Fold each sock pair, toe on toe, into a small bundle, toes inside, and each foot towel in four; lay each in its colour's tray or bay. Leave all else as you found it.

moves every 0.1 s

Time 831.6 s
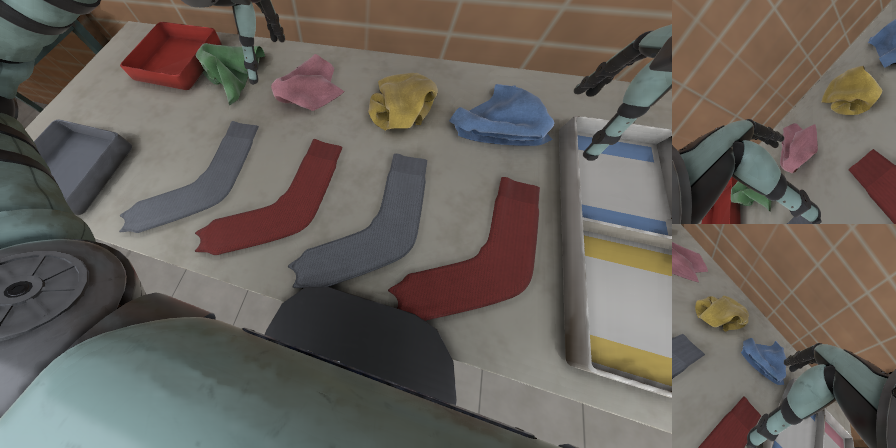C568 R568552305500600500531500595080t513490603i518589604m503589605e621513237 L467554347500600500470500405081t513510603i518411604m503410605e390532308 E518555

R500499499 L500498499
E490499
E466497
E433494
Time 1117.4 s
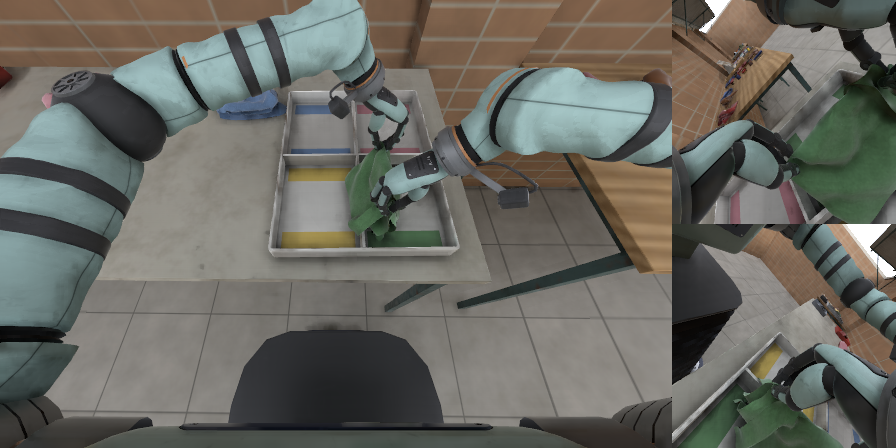C563 R522580303494600500400494497000t513537602i518547605m504547604e614533277 L522580340494600499400494497000t515467603i521455605m504454605e437540308 E500549

R514506499500500504500 L514507498501500503500
R513507498500500503500 L514508499501500503500
R512508498500500503500 L513508500500500504500
R512508498500500504500 L512507499500500504500
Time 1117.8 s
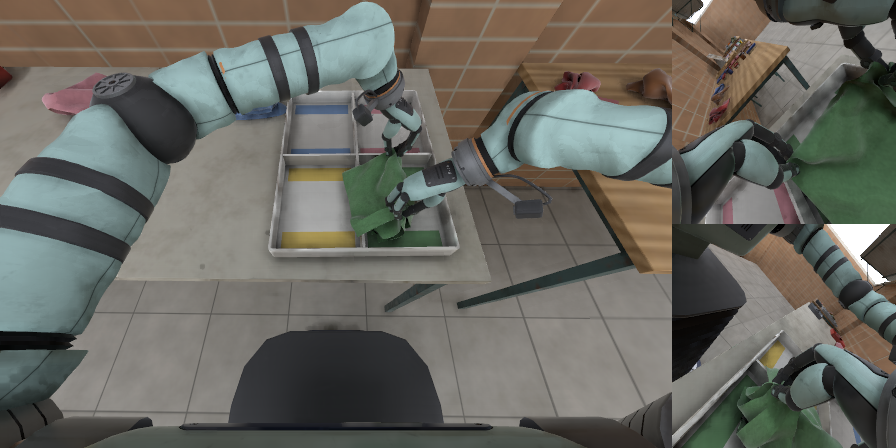C563 R528584302488599500401488497000t513537602i518547605m504547604e619536270 L528584340488599499401488497000t515467603i521455605m504454605e446540307 E500549

R512508498500500504500 L511507498500500504500
R512507499500500503500 L511507498501500504500
R512508499500500503500 L511508498501500503500
R511508499500500504500 L510508498500500503500
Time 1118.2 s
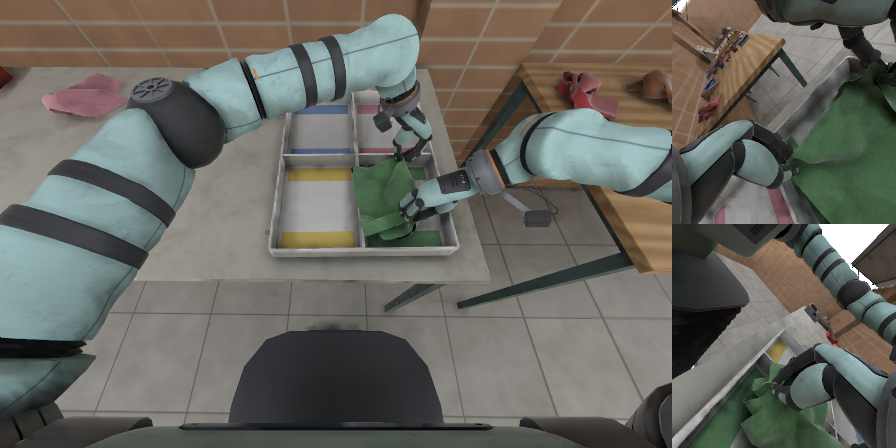C563 R533588302482598500402482497000t513537602i518547605m504547604e623537264 L533588340482598499402482498000t515467603i521455605m504454605e454541306 E500549

R510508500500500504500 L510507498500500504500
R509509500499500503500 L510507499501500504500
R507510499500500503500 L508508500501500503500
R506509499500500503500 L506509500500500503500
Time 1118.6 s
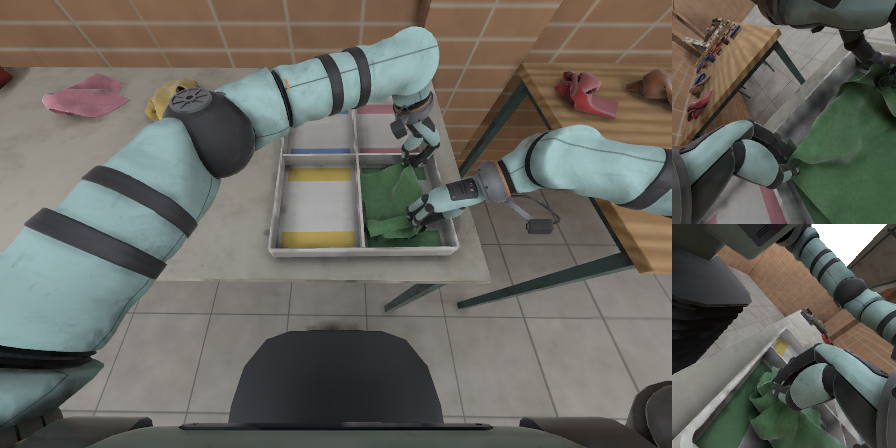C563 R537593302476597500403476497000t513537602i518547605m504547604e625540260 L538593340477597499403477498000t515467604i521455605m504454605e463542303 E500549

R506508499500501503500 L506509499500500503500
R506508499500500503500e502503496 L506509499501500503500
R506508499500500503500 L505508499501500503500
R506509499500500503500 L506508499500500503500
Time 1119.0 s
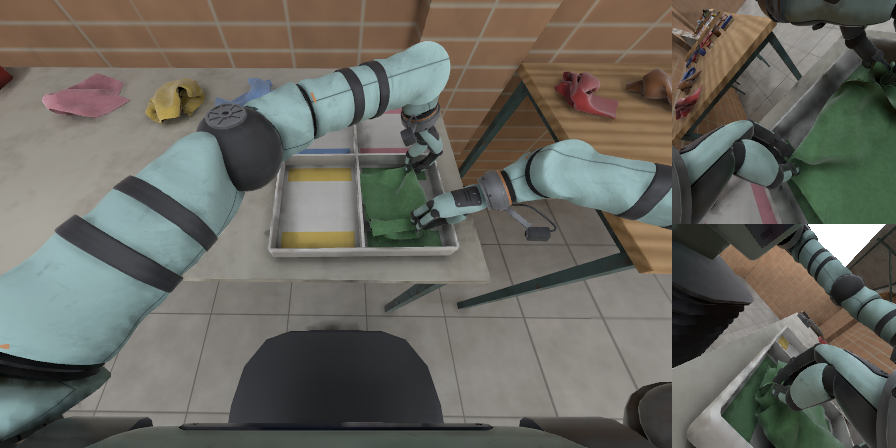C563 R540596302472596500404472498000t513537602i518547605m504547604e626541257 L540597340472596499404472498000t515467604i521455605m504454605e471544300 E500549

R506508499500500503500 L506507498500500503500
L503503498
R500499499 L499500498501500501500
hold
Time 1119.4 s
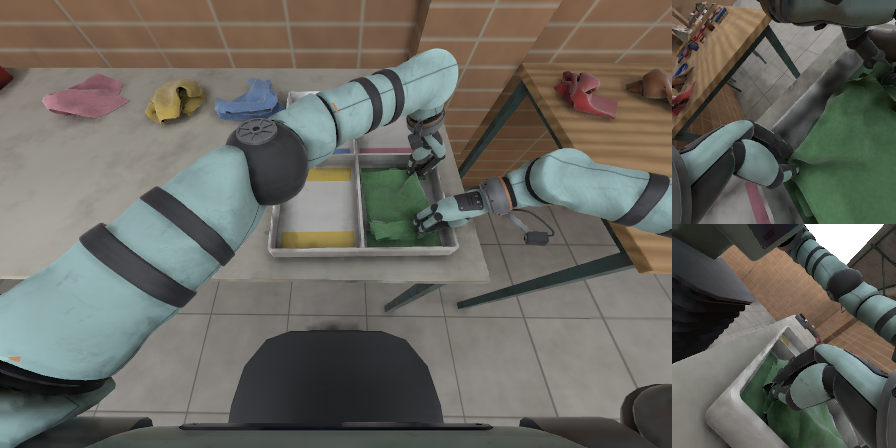C563 R542599302468595500405468498000t513537602i518547605m504547604e626543256 L542600340469595499405469498000t515467604i521455605m504454605e478545296 E500549

hold
hold
R500499499
L498498497
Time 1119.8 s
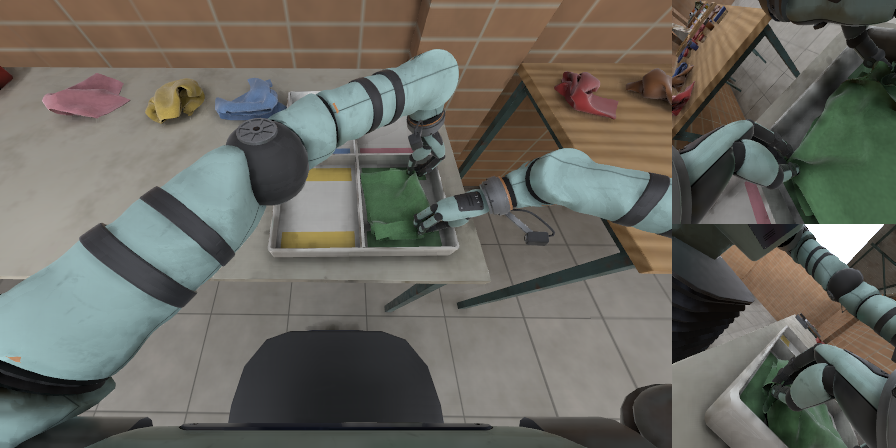C563 R542599302469595500405469498000t513537602i518547605m504547604e626543256 L542600340469595499405469498000t515467604i521455605m504454605e478545296 E500549

hold
hold
hold
hold
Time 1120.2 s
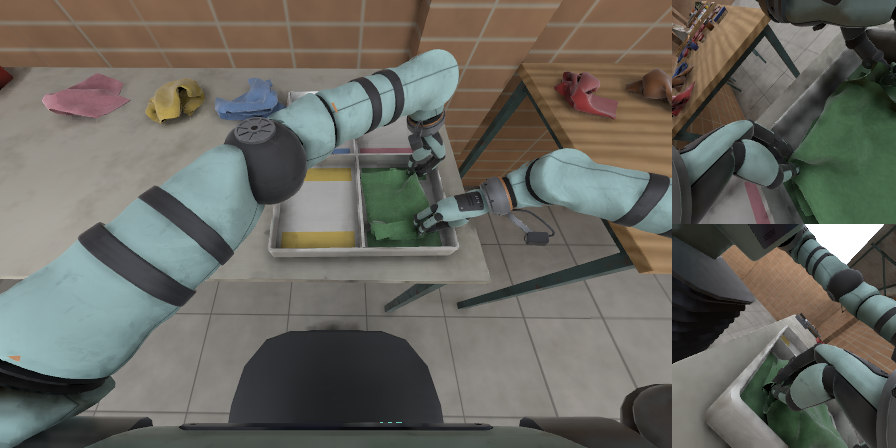C563 R542599302469595500405469498000t513537602i518547605m504547604e626543256 L542600340469595499405469498000t515467604i521455605m504454605e478545296 E500549

R492487499500500497500 L491487498500500496500e479492512
R485475499500500494500 L484476498500500493500
R481473498501500492500 L479472497500500492500
R481475497501500492500 L480472497500500492500
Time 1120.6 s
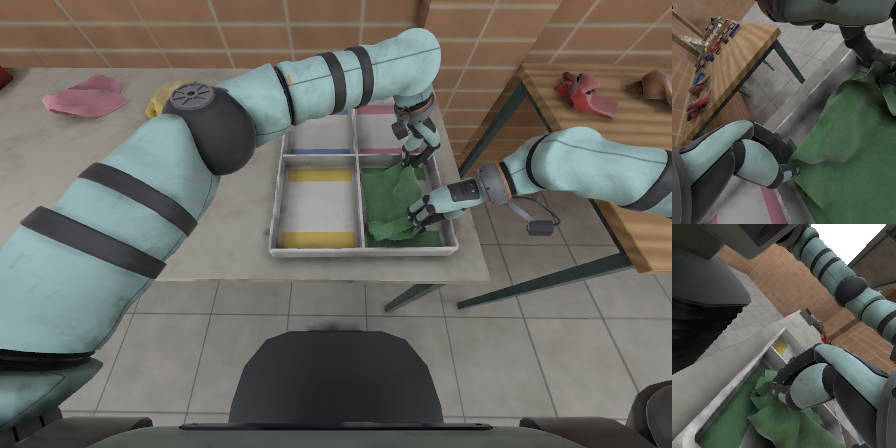C563 R537591302478597500403478498000t513537602i518547605m504547604e625539260 L537591340478598500402478497000t515467604i521455605m504454605e463540303 E500549

R482474498500500493500 L482472498500500493500
R482474498500500493500 L482473499500500493500
R480474498500500493500 L480473500499500493500
R477473498500500494500 L478473500499500493500
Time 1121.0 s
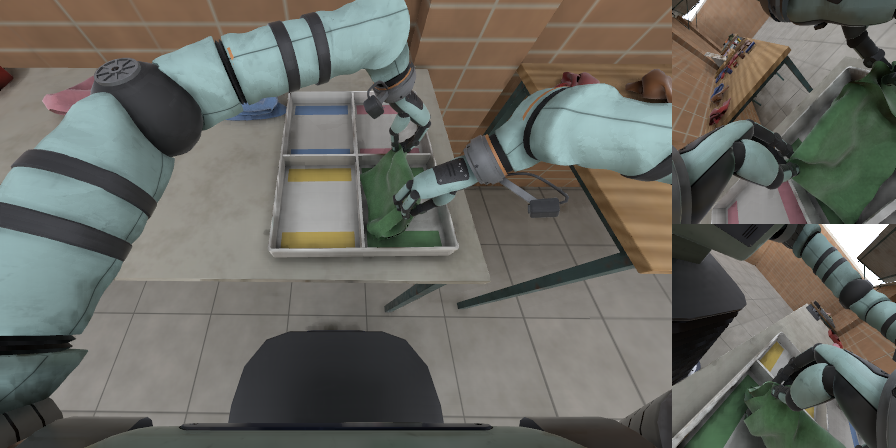C563 R529580302489599500401489498000t513537602i518547605m504547604e620534268 L529580340489599500401489497000t515467604i521455605m504454605e448537307 E500549

R475472498500500495500 L476474500500500494500
R475473499500500495500 L475475499500500494500
R476473500500500494500 L476474499499500494500e473493499
R476475499501500494500 L477475500499500494500e475493498
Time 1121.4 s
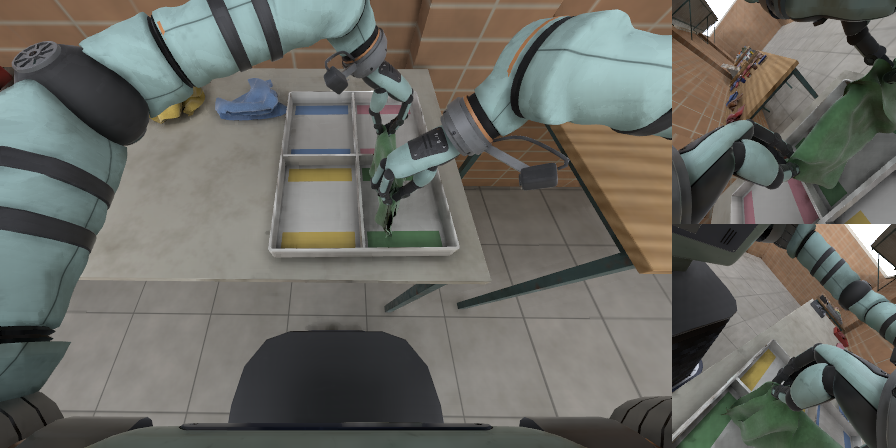C563 R519568302498600500400498498000t513537602i518547605m504547604e612528279 L519569340498600500400498497000t515467604i521455605m504454605e435533307 E500549

R475485499 L476483499
R474495499e478494519 L473493498
R473498499e478495518 L472497498
R473497499e477499518 L472497498
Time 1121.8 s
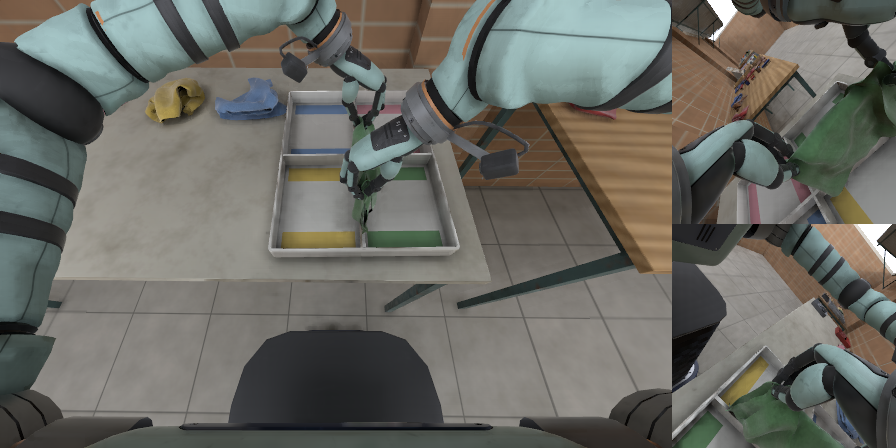C563 R507566302499600500400499498000t513537602i518547605m504547604e603524287 L507566340500600500400500497000t515467604i521455605m504454605e424532306 E500549

R473497498 L473497498
R475500498 L475499498
R486508498 L485509498
R497516498 L497518498
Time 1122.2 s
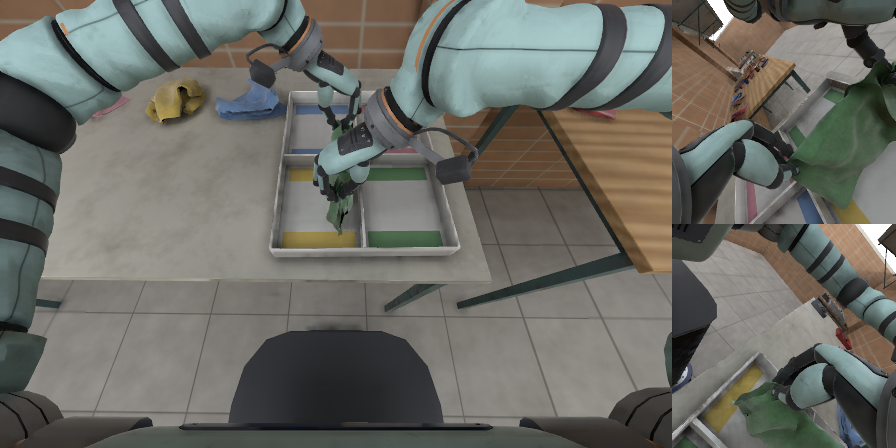C563 R499567302500600500400500498000t513537602i518547605m504547604e595524293 L499567340500600500400500497000t515467604i521455605m504454605e416534304 E500549

R501520499 L502521498
R502520500 L502519498
R501511499 L501511498
hold
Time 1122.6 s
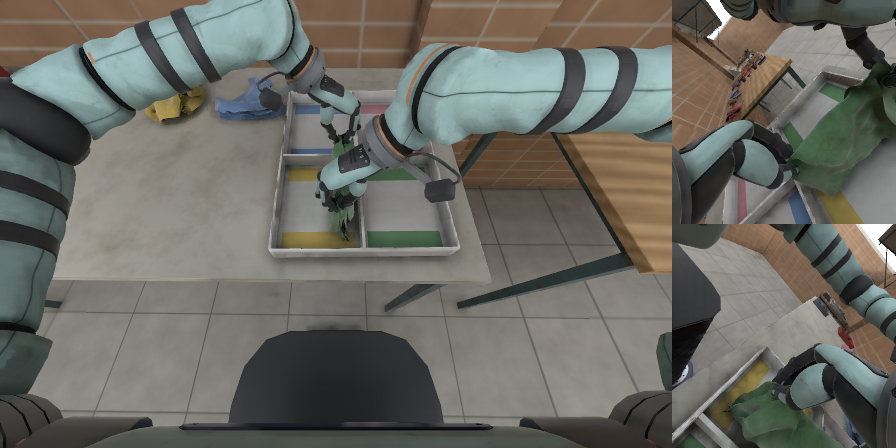C563 R499575302499600500400499498000t513537602i518547605m504547604e595529294 L500576340500600500400500497000t515467603i521455605m504454605e415538304 E500549

hold
hold
hold
hold
L500499499
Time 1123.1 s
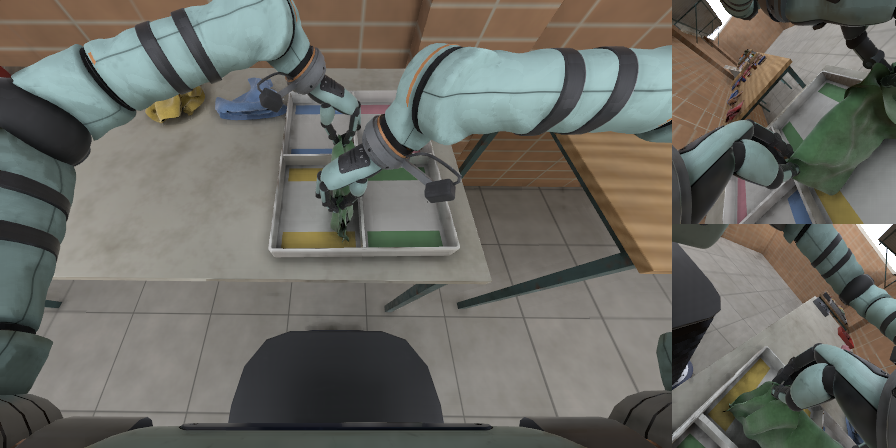C563 R499575302499600501400499498000t513537602i518547605m504547604e595529294 L500576340500600500400500497000t515467604i521455605m504454605e415538304 E500549

R499499499 L501499500
hold
hold
hold
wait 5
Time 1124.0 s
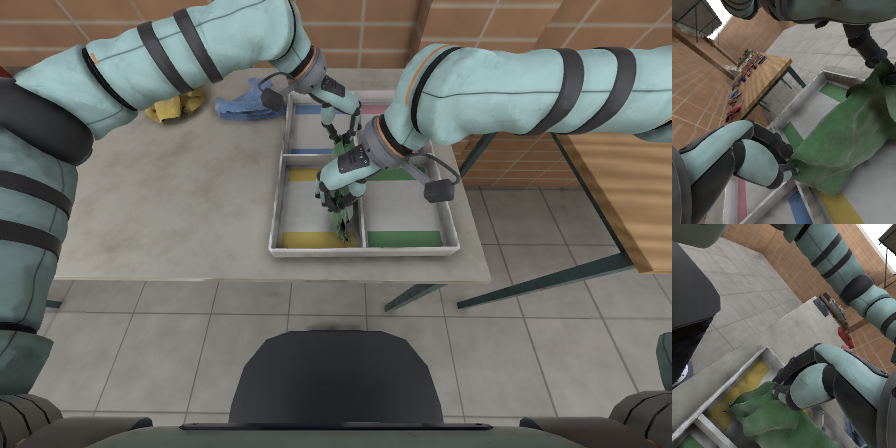C563 R499575302499600501400499498000t513537602i518547605m504547604e595529294 L500576340500600500400500497000t515467603i521455605m504454605e415539304 E500549

R493499499 L493499499
R486500499 L486500499
R482500499 L483500500
R485500499 L486500500
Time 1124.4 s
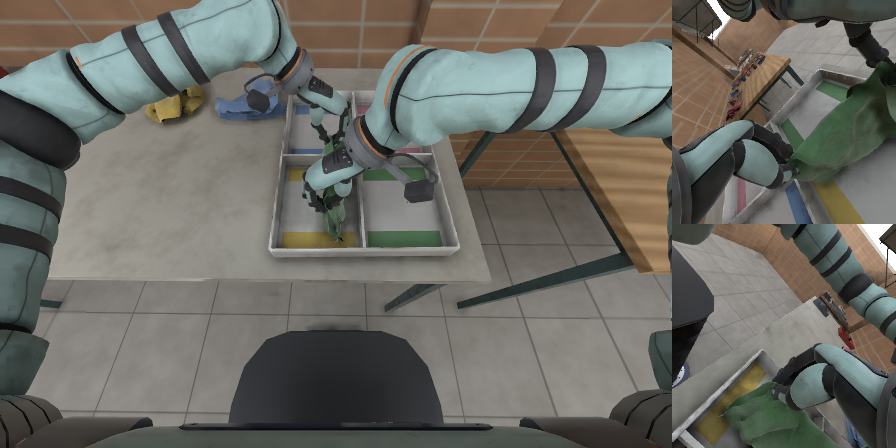C563 R493576303499600501400499498000t513537602i518547605m504547604e590529297 L495576340500600500400500497000t515467603i521455605m504454605e412539303 E500549

R499502499500500500500 L499502499
R513504499 L513504499
R519505499 L519505500
R520504500 L519504499
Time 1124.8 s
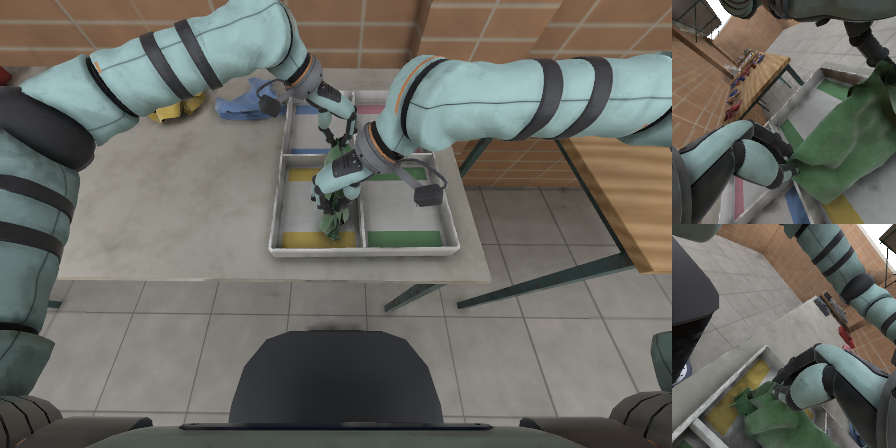C563 R498578303499600500400499498000t513537602i518547605m504547604e593531295 L500579341500600499400500497000t515467603i521455605m504454605e414541304 E500549

R518504499 L518504499
R517504498 L517503499
R518504499500500501500 L517502498501500501500
R519503499500500503500 L518501498501500503500
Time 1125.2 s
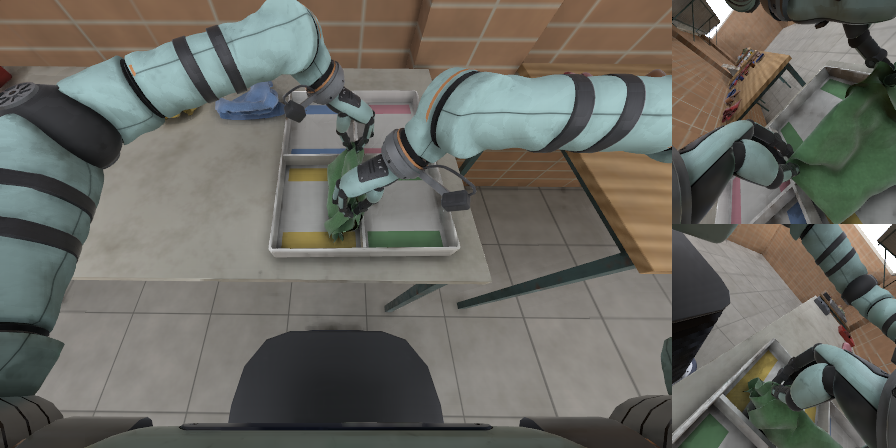C563 R507580302497600501400497498000t513537602i518547605m504547604e601533290 L508581340498600500400498498000t515467603i521455605m504454605e422541305 E500549

R519503499500500503500 L518502498500500504500
R519504499500500503500 L517503499500500504500
R519504500500500503500 L517503499500500503500
R519505500499500503500 L518504499500500503500e524496503
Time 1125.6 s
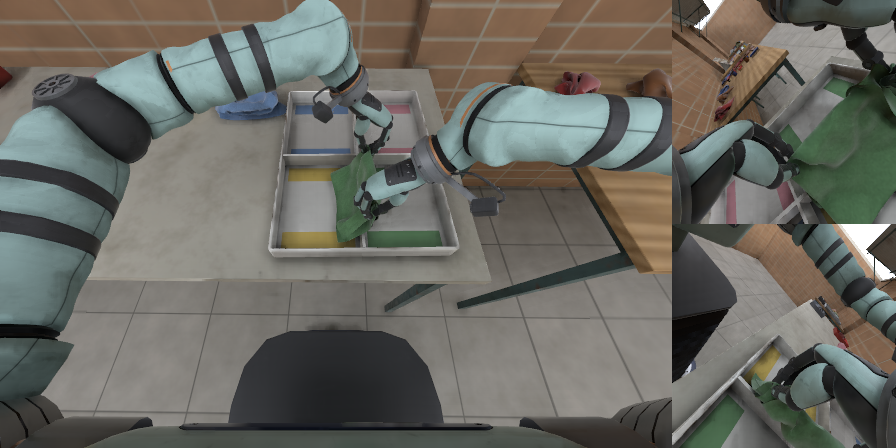C563 R515583303492600500400492498000t513537602i518547605m504547604e610536283 L515583340492600499400492498000t515467603i521455605m504454605e431540307 E500549

R518507500499500504500 L519506499501500504500
R518509499500500505500 L521508498501500505500
R519509498500500505500 L521509498500500505500
R520508498500500505500 L520509498500500505500
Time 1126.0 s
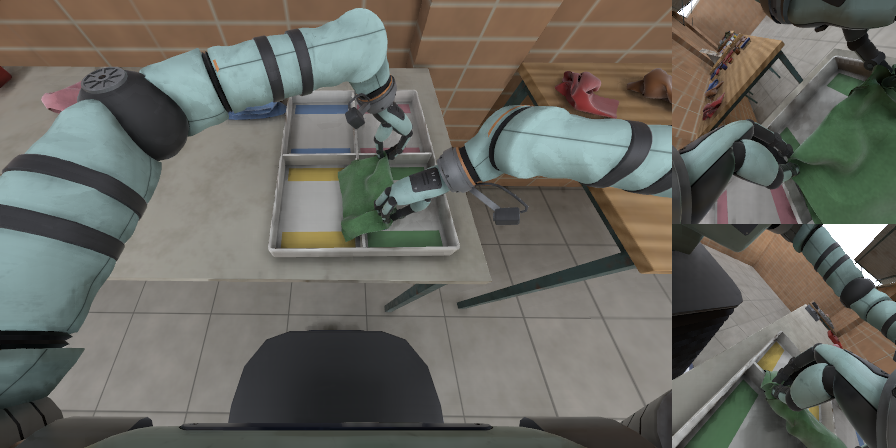C563 R524587302484599500401484498000t513537602i518547605m504547604e617539274 L524587340484599499401484498000t515467603i521455605m504454605e443539307 E500549

R520509498500500505500 L520509498501499505500
R520511498500500505500 L521509498501500505500
R520510500500500505500 L520509499500500505500
R519509501500500506500 L518509500500500506500
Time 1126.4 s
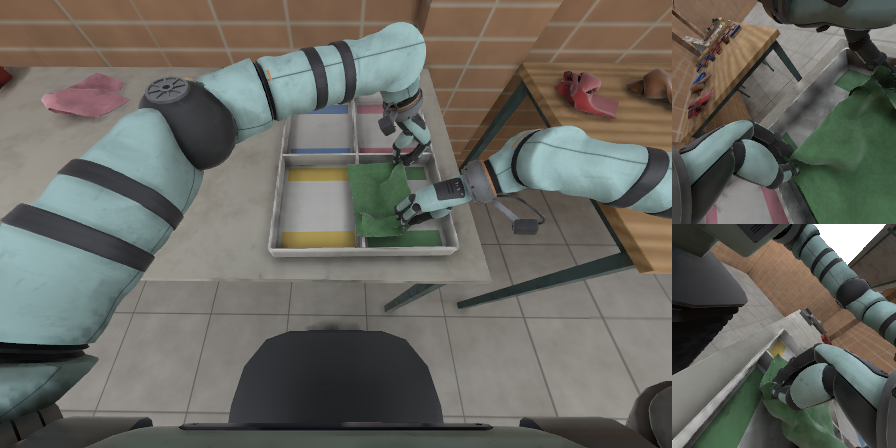C563 R533592302475597500403475498000t513537602i518547605m504547604e623541264 L533592340476597498403476498000t515467603i521455605m504454605e457540305 E500549

R519509499499500506500 L517509500501500506500
R518509498499500506500e506503486 L517508499501500506500
R514509498 L514508498501500504500
R510509498 L510508498
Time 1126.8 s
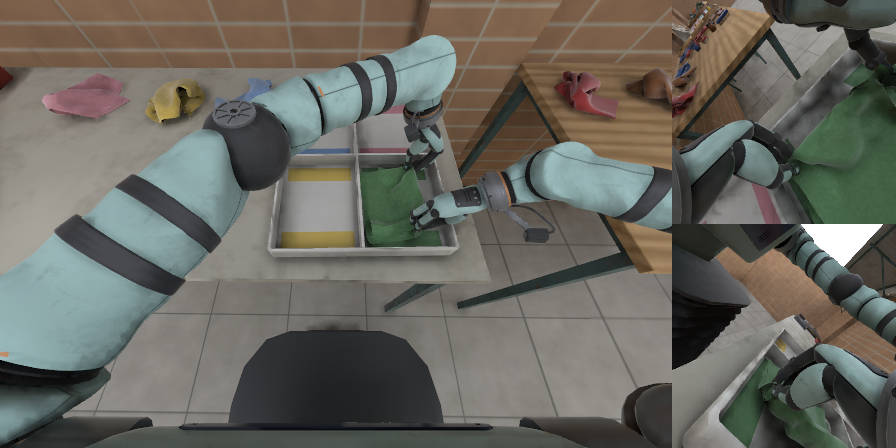C563 R540597302468595499405468498000t513537602i518547605m504547604e626542257 L540596340469595499405469498000t515467603i521455605m504454605e473542299 E500549

R508508499 L507508499
R508507499 L505508500
R505503499 L502504499
hold
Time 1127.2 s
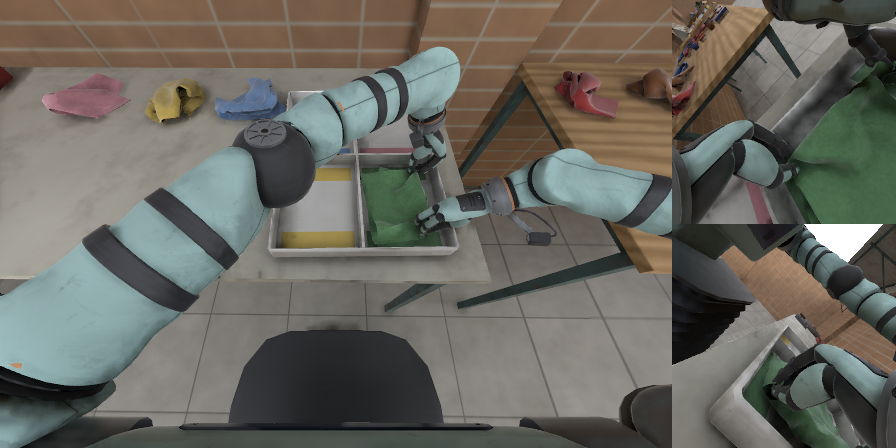C563 R543599302469595499405469498000t513537602i518547605m504547604e626543255 L543600341469595499405469498000t515467603i521455605m504454605e480544295 E500549

hold
hold
R499499499 Lm500507496
hold
hold
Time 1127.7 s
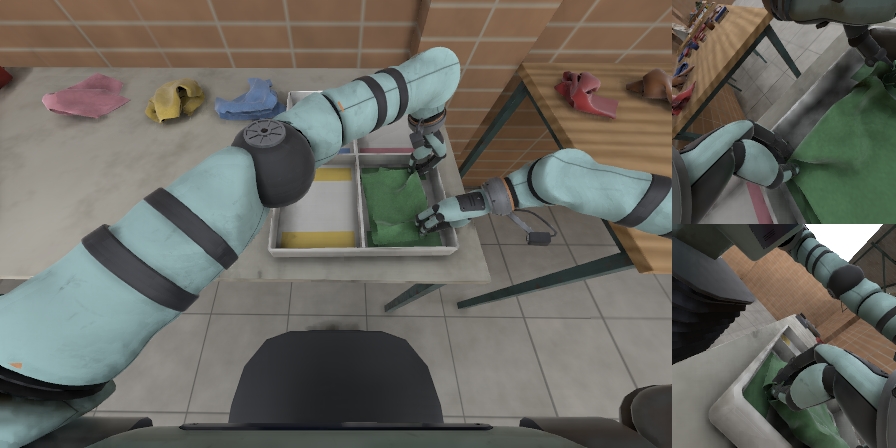C563 R543599302469595499405469498000t513537602i518547605m504547604e627543255 L543600341469595499405469497000t515467603i521455605m503454605e480544295 E500549

hold
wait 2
R498498499t502514494i499489496m500495498 L497499497t500482492i496512495m500506497
R498499499t501503499i499496499m500499500 Lt499493497i497504498m500501499
R498499499t500493502i499502501m500503501 L497499497t498502500i498498500m500497500
